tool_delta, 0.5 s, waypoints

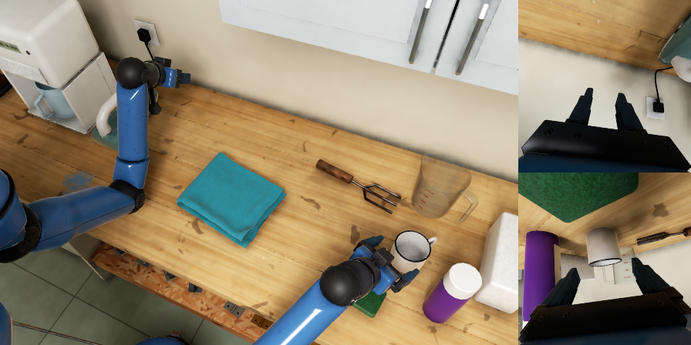R 254 898 396, 66 57 49, -60 0 80, 94. L -278 791 919, 27 67 69, -93 0 36, 42. Camera 1001, -5 81 58, 100 6 0

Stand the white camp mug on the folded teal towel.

R500502592499500500500 L500500500
